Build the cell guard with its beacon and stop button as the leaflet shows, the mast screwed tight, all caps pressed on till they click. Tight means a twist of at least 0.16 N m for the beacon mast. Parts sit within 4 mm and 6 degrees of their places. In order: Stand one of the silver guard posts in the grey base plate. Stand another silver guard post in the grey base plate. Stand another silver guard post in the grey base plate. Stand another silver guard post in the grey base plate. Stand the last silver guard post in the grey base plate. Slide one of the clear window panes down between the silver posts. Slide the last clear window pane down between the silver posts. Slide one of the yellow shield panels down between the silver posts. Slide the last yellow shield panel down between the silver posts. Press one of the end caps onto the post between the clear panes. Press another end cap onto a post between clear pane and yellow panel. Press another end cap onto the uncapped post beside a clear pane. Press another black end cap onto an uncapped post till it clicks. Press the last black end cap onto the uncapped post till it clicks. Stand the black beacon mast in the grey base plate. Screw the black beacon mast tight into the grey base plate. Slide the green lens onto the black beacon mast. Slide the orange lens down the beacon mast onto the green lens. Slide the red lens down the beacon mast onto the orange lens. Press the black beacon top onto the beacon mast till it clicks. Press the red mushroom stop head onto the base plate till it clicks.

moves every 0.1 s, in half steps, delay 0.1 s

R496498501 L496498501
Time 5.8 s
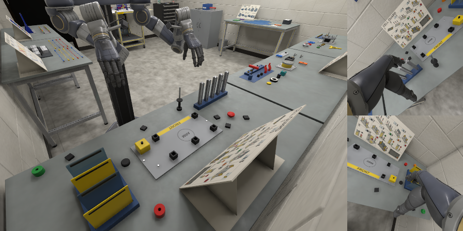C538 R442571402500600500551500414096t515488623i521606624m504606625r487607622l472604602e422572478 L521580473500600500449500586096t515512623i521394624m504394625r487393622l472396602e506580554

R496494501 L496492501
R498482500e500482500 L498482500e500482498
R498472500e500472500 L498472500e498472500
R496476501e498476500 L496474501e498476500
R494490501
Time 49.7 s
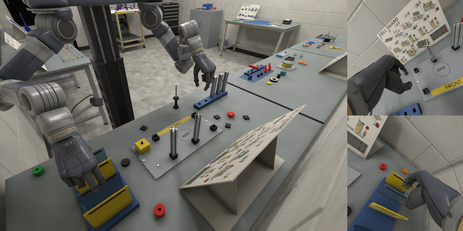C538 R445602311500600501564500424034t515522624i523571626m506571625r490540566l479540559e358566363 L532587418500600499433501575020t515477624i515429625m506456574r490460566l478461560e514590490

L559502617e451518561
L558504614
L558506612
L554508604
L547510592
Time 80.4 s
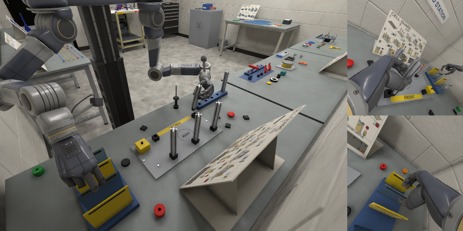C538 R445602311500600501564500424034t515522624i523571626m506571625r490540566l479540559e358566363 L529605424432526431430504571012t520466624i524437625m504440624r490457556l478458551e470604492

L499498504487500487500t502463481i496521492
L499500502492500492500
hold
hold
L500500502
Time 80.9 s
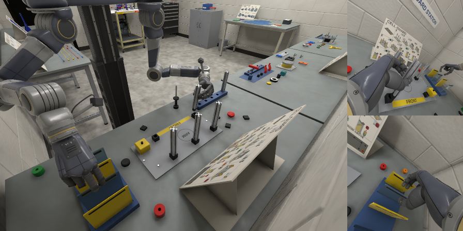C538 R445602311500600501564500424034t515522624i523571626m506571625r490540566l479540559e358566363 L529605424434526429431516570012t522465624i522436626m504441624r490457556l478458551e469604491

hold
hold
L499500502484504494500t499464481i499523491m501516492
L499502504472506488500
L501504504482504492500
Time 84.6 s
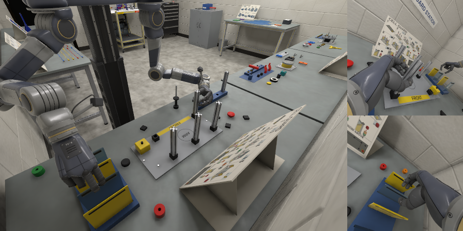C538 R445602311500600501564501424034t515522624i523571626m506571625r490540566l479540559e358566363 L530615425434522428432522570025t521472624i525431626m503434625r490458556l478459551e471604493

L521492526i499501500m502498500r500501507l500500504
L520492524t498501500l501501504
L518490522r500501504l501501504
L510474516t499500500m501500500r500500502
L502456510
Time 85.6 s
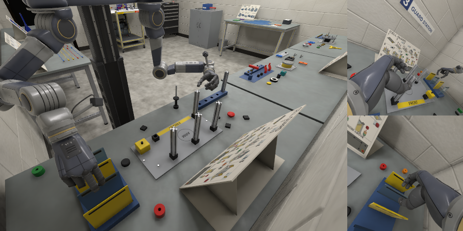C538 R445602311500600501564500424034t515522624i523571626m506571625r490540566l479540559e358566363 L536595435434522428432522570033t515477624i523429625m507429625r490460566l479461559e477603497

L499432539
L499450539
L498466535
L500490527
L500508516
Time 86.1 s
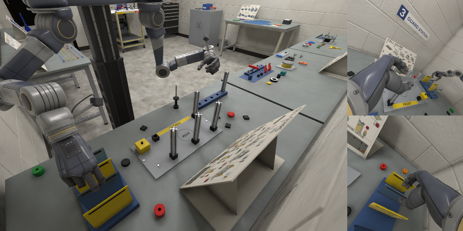C538 R445602311500600501564500424034t515522624i523571626m506571625r490540566l479540559e358566363 L536578445434522428431522569033t515477624i523429625m507429625r490460566l479461559e481602501

L500510508
L499504502
hold
hold
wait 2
L500500502502500500500
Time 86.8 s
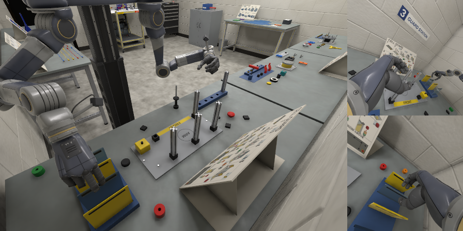C538 R445602311500600501564500423034t515522624i523571626m506571625r490540566l479540559e358566363 L536580447434522428432522569033t515477624i523429625m507429625r490460566l479461559e480602501

L505502505507500494500
L515506511515498486500
L525510519525496477500
L538512528534496471500
L549512540543494463500
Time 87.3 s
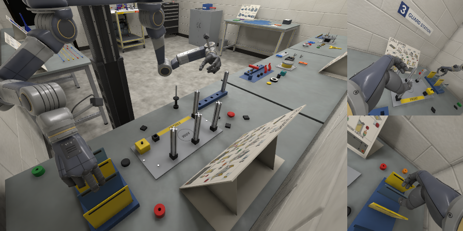C538 R445602311500600501564500424034t515522624i523571626m506571625r490540566l479540559e358566363 L539582449438536431433521571033t515477624i523429625m507429625r490460566l479461559e484601505

L557510550549494457500e551464558
L562504561555494454500e551456568
L566496571556494452500e549450566
L565486575555496454500e545446559
L561478574553496456500e539444552
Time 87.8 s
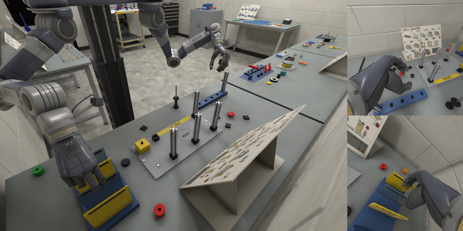C538 R445602311500600501564501424034t515522624i523571626m506571625r490540566l479540559e358566363 L557585464466584458436512576033t515477624i523429625m507429625r490460566l479461559e498591520

L554474569548496462500e532448546
L543472560540498470500e525456537
L532474546529498477500e517466527
L517482529519498485500
L505490513
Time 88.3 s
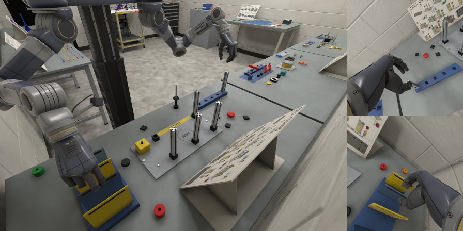C538 R446602311500600501564501423034t515522624i523571626m506571625r490540566l479540559e358566363 L572580483497600496436501577033t515477624i523429625m507429625r490460566l479461559e506577532

hold
hold
L498500500
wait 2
L496500499
hold
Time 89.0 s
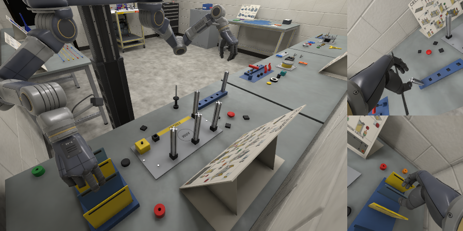C538 R446602311500600500564500424034t515522624i523571626m506571625r490540566l479540559e358566363 L573579485500600500436500577033t515477624i523429625m507429625r490460566l479461559e507576533

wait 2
Lt500502501i500497501m500502500
Lt499510502i498487502m499513492
Lt500523501i496475501m499524475
Lt500529499i494474499m499521461
Lt500524497i494480496m502513465
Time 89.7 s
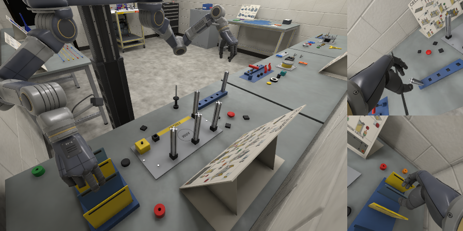C538 R446602311500600500564500424034t515522624i523571626m506571625r490540566l479540559e358566363 L573579484500600500436500577044t515488626i522415627m504444614r490460566l479461559e506577533

Lt500513497m501504479
Lm500502492
Lm500500495
Lm500500496
hold
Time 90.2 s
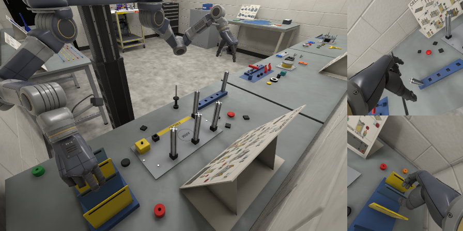C538 R446602311500600500564500424034t515522624i523571626m506571625r490540566l479540559e358566363 L573579484500600500436500577071t515512623i516395624m506457577r490460566l479461559e506577533

Lm500500499
L499498502t500494502i499505502
L507490502t500484502i499518502
L515482505t500484501
L522510505
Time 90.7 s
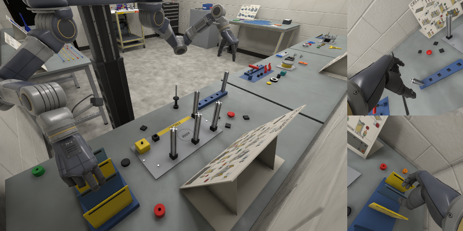C538 R445602311500600500564500424034t515522624i523571626m506571625r490540566l479540559e358566363 L575577485500600500436500577054t515501625i515408626m506457574r490460566l479461559e507576533

L524548507501498498500t500492499i500509499
L518564506t500488500i500511500e483540471
L510558506t500487500i500511500e482540469
L502542501t500493500i501506500e484530477
L500528502t500502500i500502500e489520480
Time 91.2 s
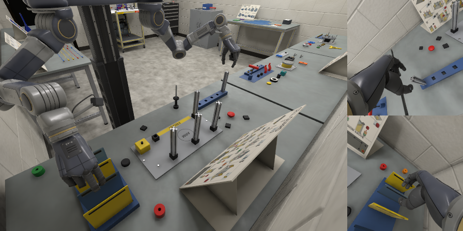C538 R446602311500600500564501424034t515522624i523571626m506571625r490540566l479540559e358566363 L580590486500600500435500576029t515484625i515424625m506457574r490460566l479461559e505581528

L499516502t500498500i500502500e494514483
L498506500i500504500e499510486
L498502500t501481497i502519496m500500498r500500498l500500499e502506491
Lt500497500i500502500m500499500r499500500l500500501
Lt500502500i499494500m500500501r500500501l500500501
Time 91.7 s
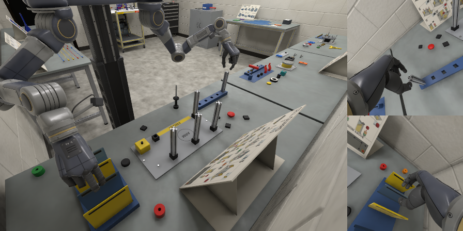C538 R446602311500600501564501423034t515522624i523571626m506571625r490540566l479540559e358566363 L580593486500600500435500576013t515474623i516436624m506457573r490460565l479461559e504585524

Li499490502m500500501r500500501
hold
hold
L498514500500498500500t500497500i500503500
L499530502t500494500i500506499
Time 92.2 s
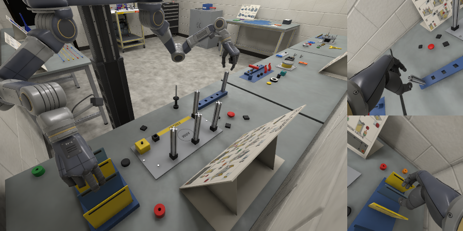C538 R446602311500600500564500424034t515522624i523571626m506571625r490540566l479540559e358566363 L580593486501600500435500576023t515480624i515426626m506457574r490460566l478461560e504585524

L499538502t501484497i501516496m500500498r500500498l501500498e485520479
L499538502t500497499i500505499m500499500r500500499l501500500e487524470
L498534500t500504501i500496501m500500501r500500501
L498526500t499508502i499492502r500500501l500500501
L498514500t500504501i500496501
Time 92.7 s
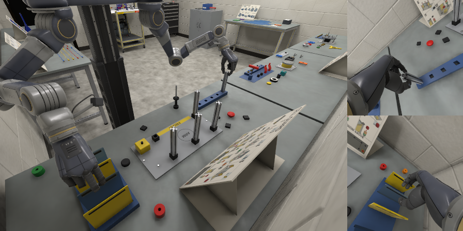C538 R446602311500600501564501423034t515522624i523571626m506571625r490540566l479540559e358566363 L580603486500600500434500575015t515474624i516432625m506456574r490460566l479461560e500590519

hold
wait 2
Li499500500
hold
Lt500496500i500504500
L499500502t500495500i500506500
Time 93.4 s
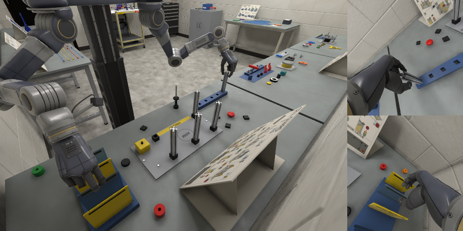C538 R446602311500600500564500424034t515522624i523571626m506571625r490540566l479540559e358566363 L580605486500600500434500575018t515476624i515430626m506457574r490460566l479461560e499591518

Li500506500
Lt500496500i500506500
L500500500t500496500i501506500
Lt500496500i501506500
Lt500499500i500503499
